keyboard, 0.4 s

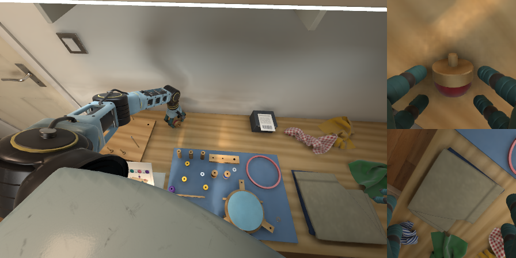R 541 426 4, 0 100 0, -52 0 85, 112, tips 19 -66 131, 19 66 131, -19 66 131, -19 -66 131. L -107 717 513, 0 100 0, -75 0 -66, 52, tips 18 35 131, 19 -34 131, -19 -34 131, -19 34 131. Base. Head 29 57. Camera 749, 0 84 54, 100 0 0

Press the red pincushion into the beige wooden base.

L> f3 z2 middle 0 1 0 ring 0 1 0
